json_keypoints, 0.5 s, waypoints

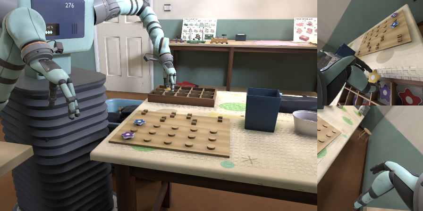R 419 -196 170, 0 0 -100, 100 0 0, 81, tips 13 -10 103, 18 89 104, 3 89 105. L 274 392 70, -1 0 -100, -93 37 1, 22, tips 13 -15 104, 13 -62 106, 6 -38 53. Base. Camera 936 -475 364, -61 73 -32, 77 64 0
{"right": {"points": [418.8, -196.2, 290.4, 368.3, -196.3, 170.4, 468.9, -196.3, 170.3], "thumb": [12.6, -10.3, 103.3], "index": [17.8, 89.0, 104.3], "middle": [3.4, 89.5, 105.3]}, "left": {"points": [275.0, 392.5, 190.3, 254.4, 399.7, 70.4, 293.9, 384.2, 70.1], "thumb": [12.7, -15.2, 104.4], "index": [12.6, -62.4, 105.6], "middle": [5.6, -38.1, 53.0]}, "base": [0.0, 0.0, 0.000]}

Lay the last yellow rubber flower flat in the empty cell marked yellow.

{"right": {"points": [419.5, -196.3, 290.6, 369.0, -196.3, 170.7, 469.6, -196.3, 170.5]}, "left": {"points": [240.4, 458.9, 184.2, 225.5, 463.2, 64.4, 252.6, 454.9, 64.1], "thumb": [13.1, -23.1, 103.3], "index": [13.2, -54.4, 104.4], "middle": [5.6, -37.6, 53.6]}, "base": [0.2, 0.1, 0.000]}
